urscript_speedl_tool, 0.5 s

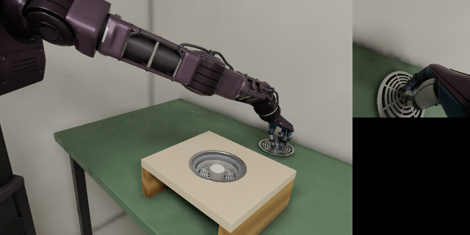R 346 416 771, 0 100 1, 99 0 16, 8, tips 12 29 105, 20 49 106, 5 51 105, -8 34 53, -17 33 48. Base. Camera 437, 1 40 92, 100 -3 0

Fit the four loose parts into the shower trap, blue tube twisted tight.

speedl(in_tool([-0.026, -0.029, -0.133, 0.00, 0.00, -0.08]), a=5)
rq_move(255)
set_thumb([0.002, 0.006, -0.003])
set_index([0.000, -0.002, -0.001])
set_middle([0.000, -0.002, 0.000])
set_ring([0.000, 0.000, -0.007])
set_little([0.000, 0.001, -0.007])
set_base([0.000, 0.000, 0.000])
